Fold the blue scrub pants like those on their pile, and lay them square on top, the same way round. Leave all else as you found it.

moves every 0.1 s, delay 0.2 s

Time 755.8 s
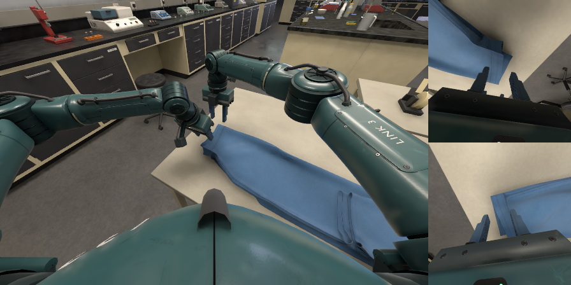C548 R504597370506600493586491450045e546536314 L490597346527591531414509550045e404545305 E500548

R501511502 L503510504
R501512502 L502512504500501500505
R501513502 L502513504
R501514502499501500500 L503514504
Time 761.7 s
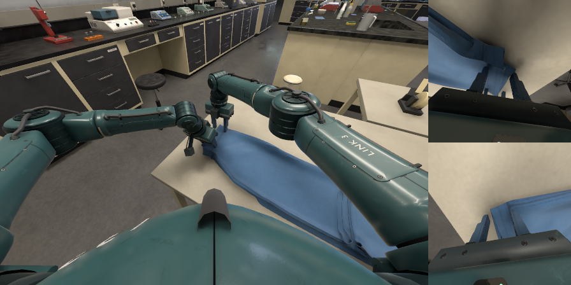C548 R506614372507599492586490450045e540547312 L494612350528591531414509550043e409554306 E500548

R502502499 L502503499
R502502499500500500490 L501503499500500501494
R502502499 L502503498
R502503499500500500494 L502503499500499501494
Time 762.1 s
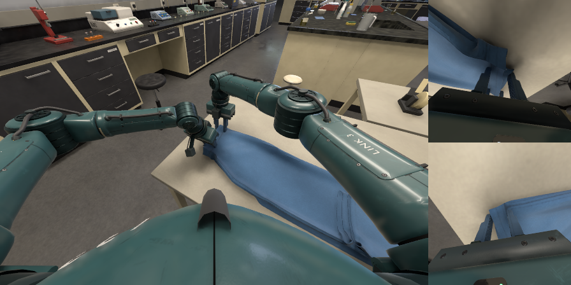C548 R507614372506599492586490450028e543546313 L495612350528591531414509551033e410554307 E500548

R502503499 L502503499
R502503499500500500495 L501504499499500501494
R503503499 L502504498
R503503500500500500495 L501504499500500501494
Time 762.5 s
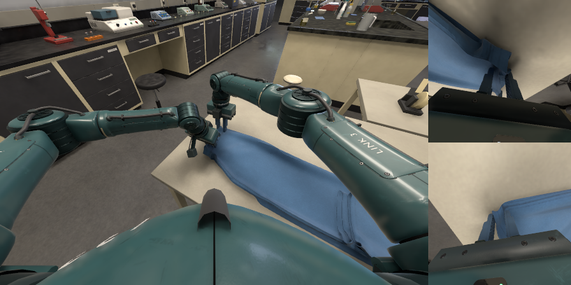C548 R508614371507599492586490450021e545546314 L496612349528591532414509550026e411554307 E500548

R503502500 L501503498
R503503499500500500495 L501504498499500501493
R503503499 L502504498
R503504499500500500497 L501505498499500501495
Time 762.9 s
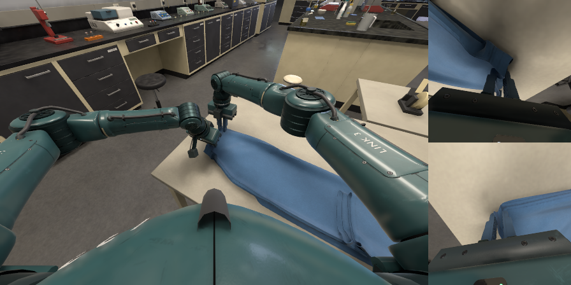C548 R509613371507599492586490450011e547546314 L497612349528590532414509550013e411554307 E500548

R503503499 L501504498
R504504499 L501505498499500501495
R504504499 L501504497
L501504497
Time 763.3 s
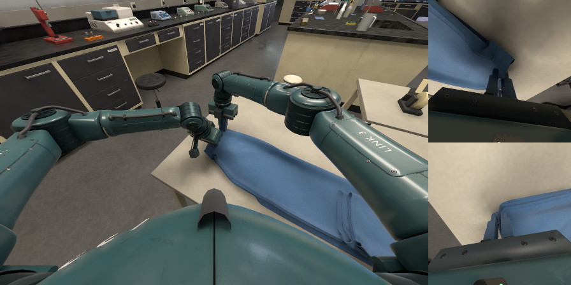C548 R509613370506600492586491450007e549545314 L498611348529590532414510550008e412554308 E500548

hold
R502503500
hold
hold
R502503500
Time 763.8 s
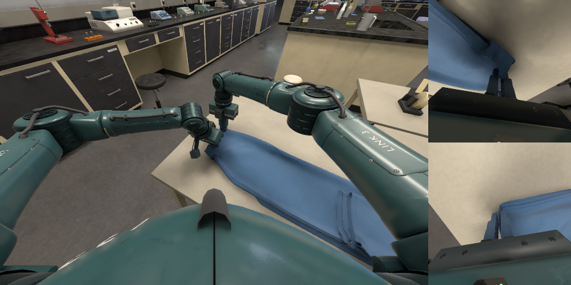C548 R510612370506600492586491450007e550545314 L499611348528590532414509550008e412554308 E500548

hold
hold
R502500500 L500501498
R503497499500500500500 L501498497499500501500
R503493499501500501500 L502495497500499502500
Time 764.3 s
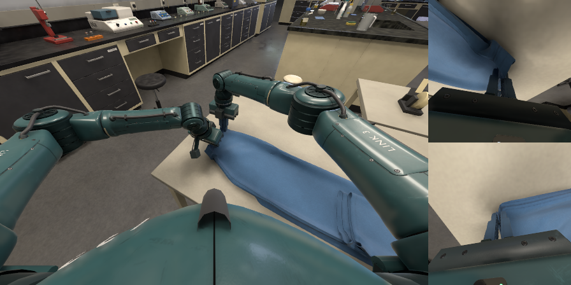C548 R510612369506599492586491450007e551545314 L499611348528590532414509550008e412554308 E500548

R503490499 L502492497
R504488498501500501500 L502490497500500501500
R503487498 L502489497500500501500
R503487499501500501500 L503489497500500502500
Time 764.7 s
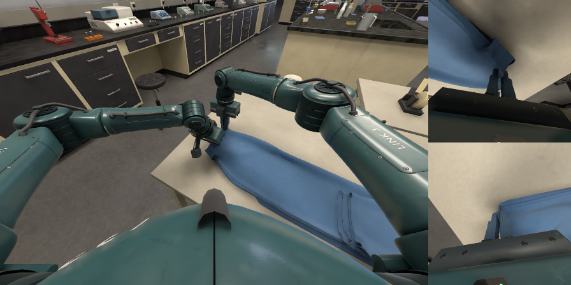C548 R511609369505600493586492450005e554543314 L499609346526591532414508550008e413553308 E500548

R503489499 L502490497
R503491499500500501500 L501491498500500501500
R502492500500500501500 L501493498
R502495500 L501496499
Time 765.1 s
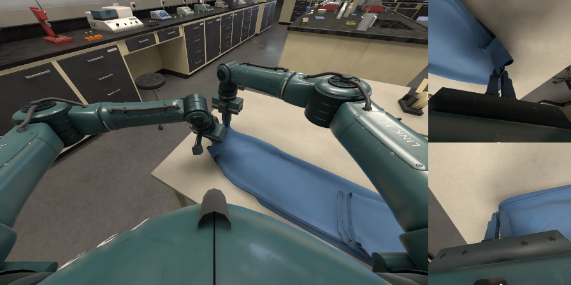C548 R512604368504600494586494450005e559540314 L500604345525591532414506550008e414550309 E500548

hold
hold
R500500501
R500499501 L500499499
R502495499 L502495498500500501500
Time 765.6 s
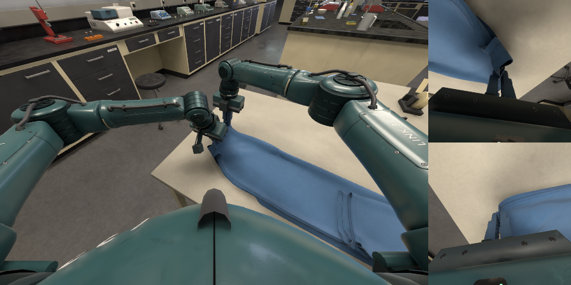C548 R513602368503600494586494450005e561539314 L501602345525591532414506550008e415549309 E500548

R504489498501500501500 L504490497
R506485497 L506486496500499501500
R507483496501500501500 L507483496500499502500
R508481496501500501500 L507481496501500502500
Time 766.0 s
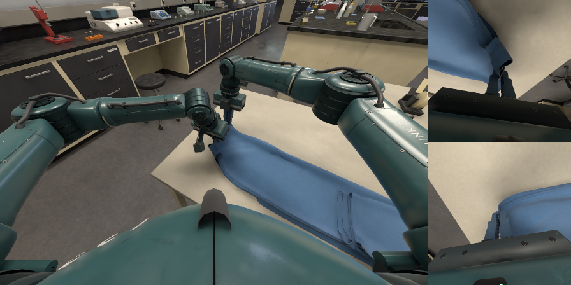C548 R514599367502600494587495450005e562538314 L502599344524591533413505550008e416548310 E500548

R509479495501500501500e514486498 L508480495
R509478494501500501500e515485497 L509478495501500501500e510485504
R509477494501500501500 L509477495500500502500e511484504
R510476495501500501500 L510476495500500502500e512484504
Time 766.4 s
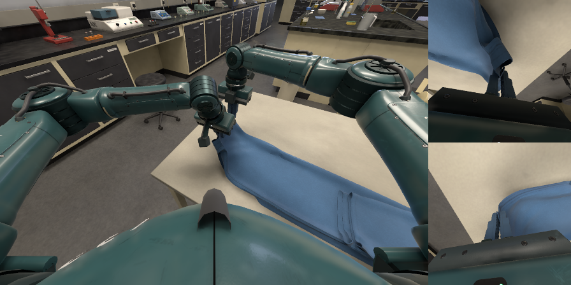C548 R517590365501600496587497450005e569533313 L506591343522591534413503550008e419544311 E500548

R509477494500500502500 L510477495501500501500
R509476494501500502500 L510476495501500502500
R509477494501500501500 L509476495501500502500
R509478494501500501500 L509478495
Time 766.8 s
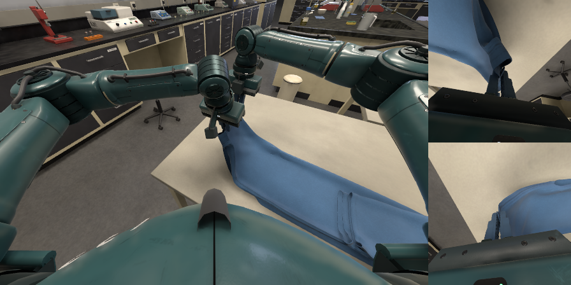C548 R521582363499600497587500450005e575528311 L509582341520592534413501550008e424537313 E500548

R508479495500500501500 L508479495501500501500
R508480495500500501500 L508481496
R506482495e507489495 L508482496501500501500
R506485496501500501500 L506485497
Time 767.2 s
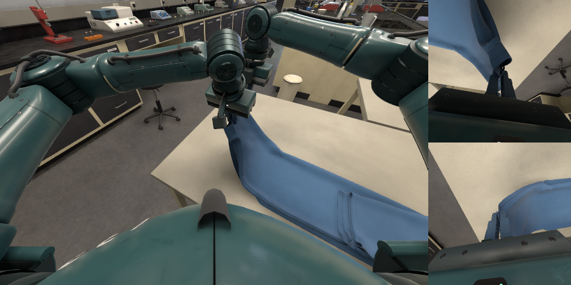C548 R525571360497600498586502450005e581524309 L514571338518592536413498550008e429532314 E500548

R504488497 L505488497501500501500
R503493498 L503493499
hold
hold
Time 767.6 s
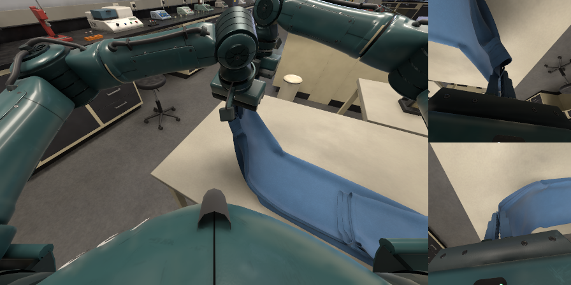C548 R527565359496600499586504450005e584521307 L516565337517591537414496550007e433528314 E500548

hold
hold
hold
hold
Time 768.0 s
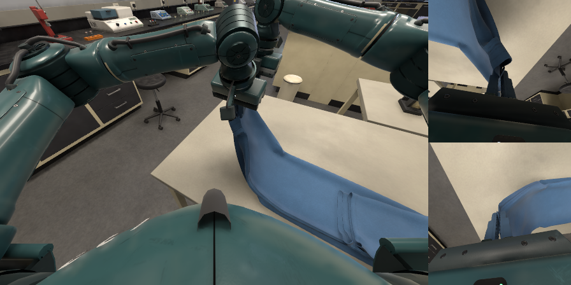C548 R528565359496600499586503450005e584520307 L516565337517591537414496550007e433527314 E500548

B500499500
L500499500 B501497500
B501495500
R500500501 B501493500
B502492500
B503492500
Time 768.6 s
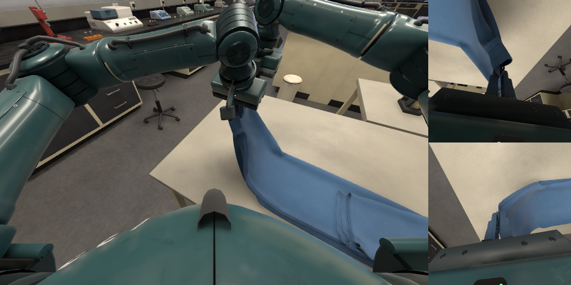C548 R528565359496600499586503450005e584520307 L516565337517591537413496550007e433527314 E500548

B503491500
B502490500
B502491500
B502492500
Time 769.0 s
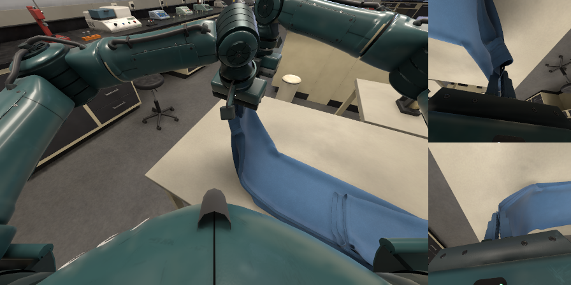C548 R528565359496600499586503450005e583520307 L516565337517591537414496550007e433527314 E500548

B502492500
B501493500
B501495500
hold
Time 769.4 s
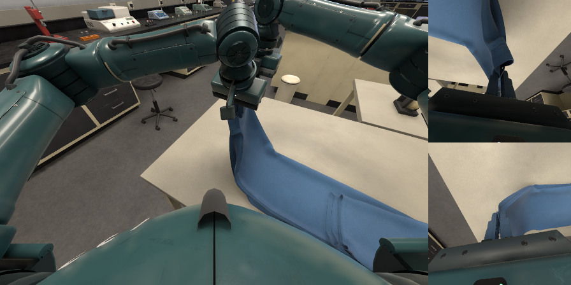C548 R528565359496600499586503450005e584520307 L516565337517591537414496550007e434527314 E500548

L499500500
hold
hold
hold
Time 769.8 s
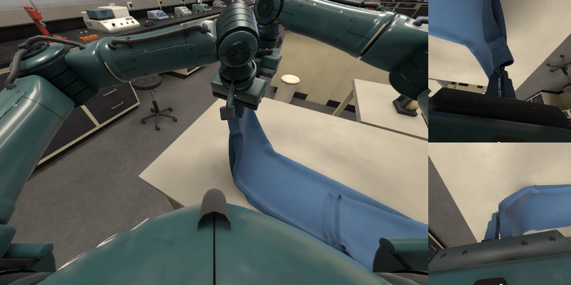C548 R528565359496600499586503450005e584520307 L516565337517591537414496550007e433527314 E500548

hold
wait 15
B499498500
B496494500
B494491500
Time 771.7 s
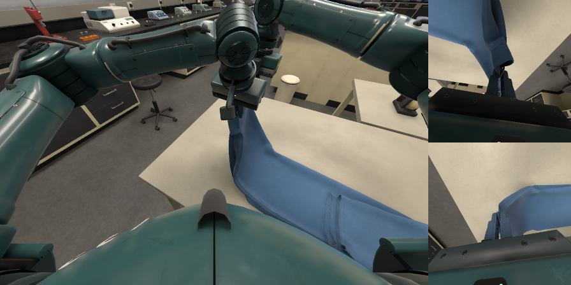C548 R528565359496600499586503450005e584520307 L516565337517591537414496550007e433527314 E500548

B492488500
B489484500
B487481500
B485478500
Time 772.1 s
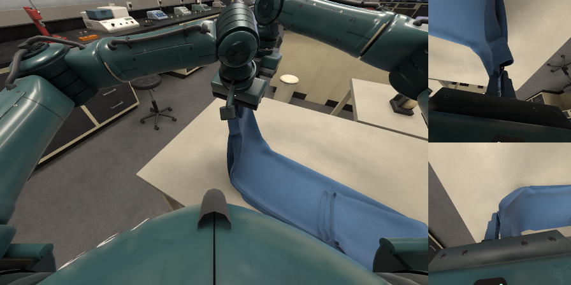C548 R528565359496600499586503450005e584520307 L516565337517591537414496550007e433527314 E500548

B484476500
B482473500
B480471500
B479468500
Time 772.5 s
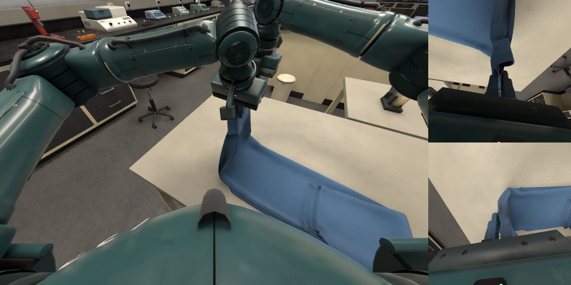C548 R528565359496600499586503450005e584520307 L516565337517591537414496550007e433527314 E500548

B478466500
B477465500
B475464500
B475463499
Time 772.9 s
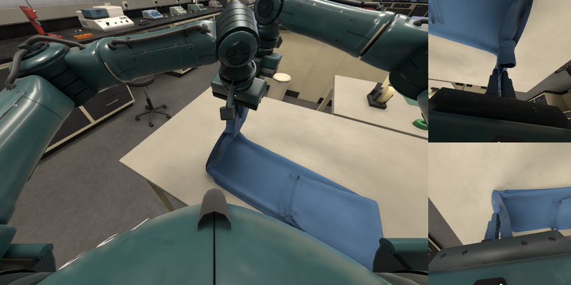C548 R528565359496600499586503450005e586520306 L516565337517591537414496550007e435527313 E500548

B474462499
B474461500
B474461500
B475461500
